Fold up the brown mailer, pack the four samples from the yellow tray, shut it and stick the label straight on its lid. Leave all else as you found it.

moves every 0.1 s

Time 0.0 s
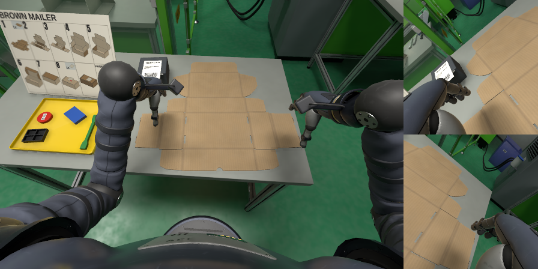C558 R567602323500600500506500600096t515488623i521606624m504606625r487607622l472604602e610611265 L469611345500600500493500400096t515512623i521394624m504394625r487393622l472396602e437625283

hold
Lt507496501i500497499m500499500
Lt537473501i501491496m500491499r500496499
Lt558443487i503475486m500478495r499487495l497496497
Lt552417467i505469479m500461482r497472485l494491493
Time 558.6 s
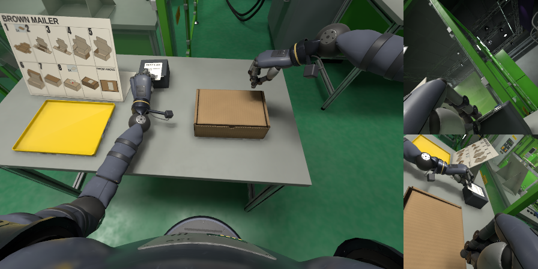C558 R547608368484599507411483542000t513550621i521549625m503549624r488551622l472553610e620550293 L450629400497544590501590456000t515460624i524447626m506447624r490460561l479460555e427629270

L500497500501500500500r500500497l500500498
L500495500
L500495500501500500500r500499497l500500498
L500494499502500500500
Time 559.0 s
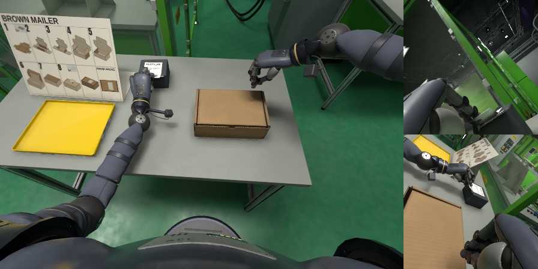C558 R547608368484599507411483542000t513550621i521549625m503549624r488551622l472553610e620550292 L450628400497543590501590457000t515459624i524449626m506447624r490460558l479460553e426629270

L500494499503500500500
L500494499503500500500t502489496r499499499l500499498
L500494499503500500500
L500494499503500500500
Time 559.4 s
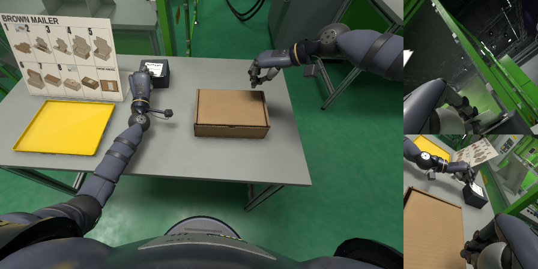C558 R547608368485599507411483542000t513550621i521549625m503549624r488551622l472553610e620550292 L450625399497539592501592461000t515459624i523449626m506447624r490458557l478459551e425628270

L500495499503500501500i498508497r500499499l500499499
L500495499503500500500
L500495499503500500500
L500495499503500500500
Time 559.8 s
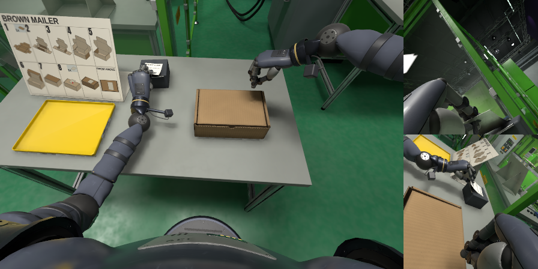C558 R547608368485599507411483542000t513550621i521549625m503549624r488551622l472553610e620550292 L450623399497534594501594466000t515459624i524449626m506447624r490458556l478458551e423627271

L500495498503500500500
L500495498503500500500
L500495498503500500500
L501495498503500500500
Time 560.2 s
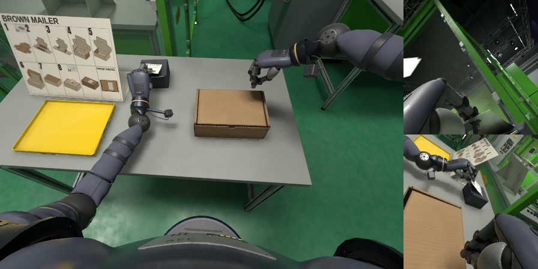C558 R547608368485599507411483542000t513550621i521549625m503549624r488551622l472553610e620550292 L450620398497530595501595470000t515459624i524449626m506447624r490458556l478458551e421627271

L501495497
L500495497502500500500
L499495496502500500500
L499495497502500500500
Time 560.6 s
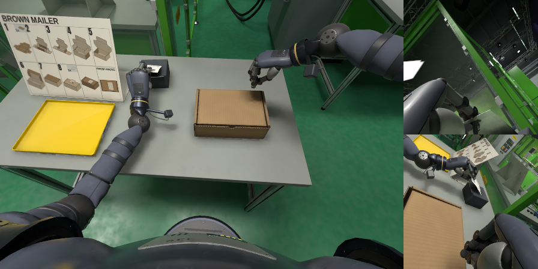C558 R547608368484599507411483542000t513550621i521549625m503549624r488551622l472553610e620550292 L450618397497527596501596473000t515459624i524449626m506447624r490458556l478458551e420627271

L499496497502500500500t503489496r500499500
hold
hold
L502493496
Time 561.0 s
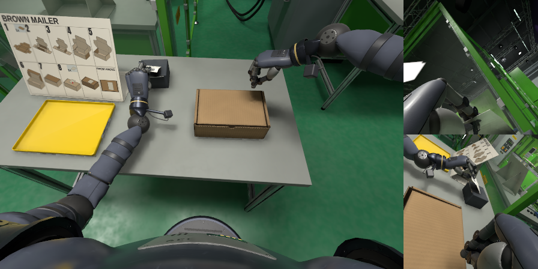C558 R547608368485599507411483542000t513550621i521549625m503549624r488551622l472553610e620550292 L450617396497526597501597474000t515459624i524449626m506447624r490457556l478458551e420626270

L504484492501501500500
L508476486502501500500e507504487
L513473480503501501500
L520478476
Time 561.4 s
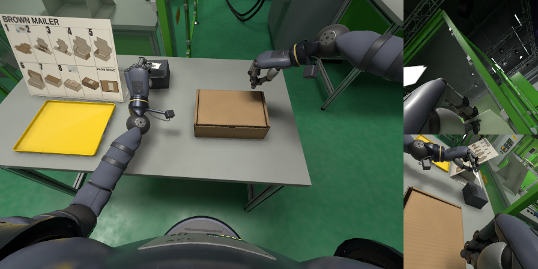C558 R547609368485599507411483542000t513550621i521549625m503549624r488551622l472553610e620550293 L455607389498523597500597477000t515459624i524449626m506447624r490457556l478458551e422629265

L526487476501501500500
L531491476
L532493477
L534494479500501500500e509504492
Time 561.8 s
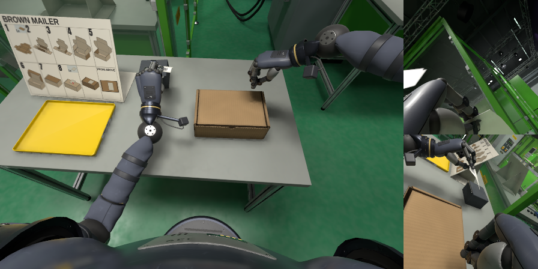C558 R547609368484599507411483542000t513550621i521549625m503549624r488551622l472553610e620550293 L468603379499523597500597477000t515459624i524449626m506447624r490457556l478458551e432633257

L535496480e498500500
L534498481500501500500e496499503
L534499481e502500502
L536499481500502500500e505501503
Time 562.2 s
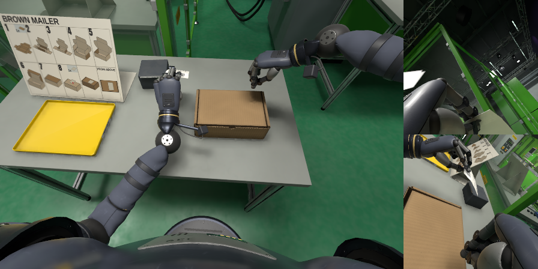C558 R547609368485599507411483542000t513550621i521549625m503549624r488551622l472553610e620550292 L482602371500523597499597477000t515459624i524449626m506447624r490457556l478458551e432633257

L537498480e504500506
L536499482499501500500e504498511
L535500484499501500500e507498513
L536501485499501500500
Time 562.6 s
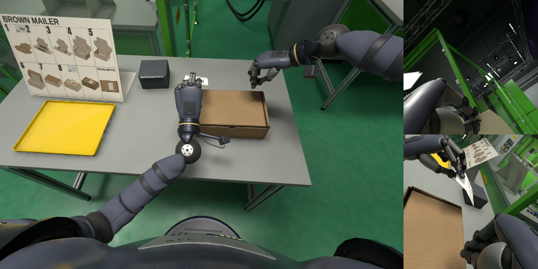C558 R547609368485599507411483542000t513550621i521549625m503549624r488551622l472553610e620550292 L500602362502524597499597476000t515459624i524449626m506447624r490457556l478458551e435632261

L538501484498501500500
L538503484498502500500
L537504485
L537505487499501500500
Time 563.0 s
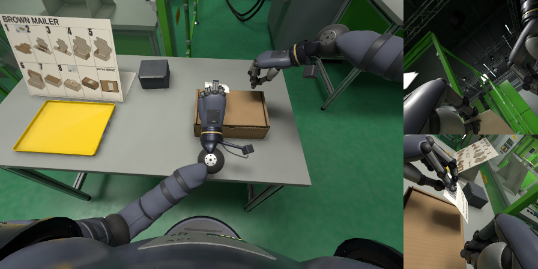C558 R547609368485599507411483542000t513550621i521549625m503549624r488551622l472553610e620550293 L516604356504526597499597474000t515459624i524449626m506447624r490457556l478458551e446634260

L536504488498501500500e524499502
L530504491e516498508
L521503494499501500500e508497512
L510502497
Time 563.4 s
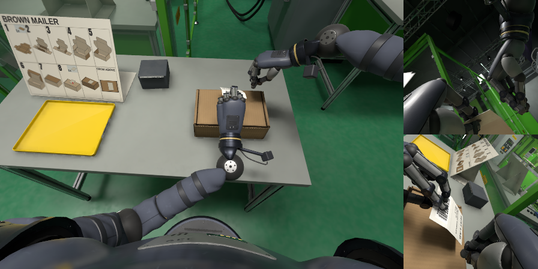C558 R547609368484599507411483542000t513550621i521549625m503549624r488551622l472553610e620550292 L528605352505528596498596472000t515459624i524449626m506447624r490457556l478458551e453633263

hold
hold
hold
L500504501499499498500e500499503
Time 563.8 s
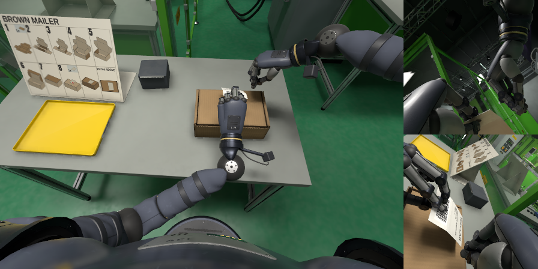C558 R547609368484599507411483542000t513550621i521549625m503549624r488551622l472553610e620550293 L528606352505528596499596472000t515459624i524449626m506447624r490457556l478458551e454633263

L500508503498498496500t504488496
L501509503497498495500e503498506
L501508503496498495500
L500508503497498495500e502498506
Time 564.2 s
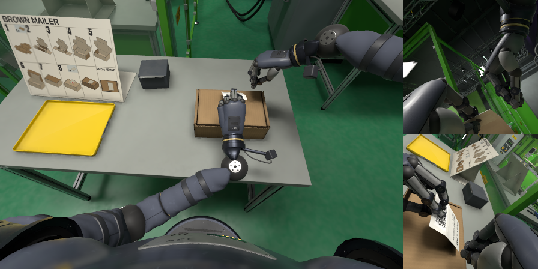C558 R547609368485599507411483542000t513550621i521549625m503549624r488551622l472553610e620550292 L528610353504532595507594468000t515459624i524449626m506447624r490457556l478458551e455632265

L500509502497498495500e501498507
hold
hold
hold
